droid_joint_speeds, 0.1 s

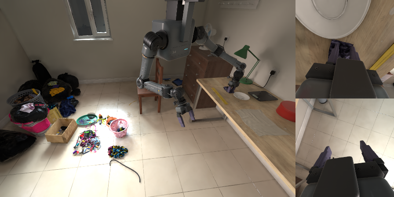R joints -16 8 0 123 -16 -71 21, 445 -249 963, 57 0 -82, 0 -100 0, 94. L joints 16 57 -23 49 -65 -21 28, 355 634 816, 0 0 -100, -47 -88 0, 36. Torso joints 558. Base. Camera 765 -820 1607, -65 47 -60, 59 81 0

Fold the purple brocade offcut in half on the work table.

[0.00, 0.00, 0.00, 0.00, 0.00, 0.00, 0.00, 0.00, 0.00, 0.00, 0.00, 0.00, 0.00, 0.00, 0.00, 0.72, 0.000, 0.000, 0.000, 0.00]
